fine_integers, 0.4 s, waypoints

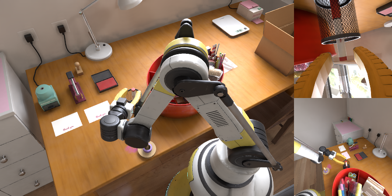R 488 -191 881, 3 -94 -34, 100 4 -1, 43. Camera 244 378 1617, 18 -59 -78, -96 -29 0
48770,-19070,88078,14228,14878,-10098,4286

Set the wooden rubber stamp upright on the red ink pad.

51286,-15853,92627,13711,16111,-9459,5509
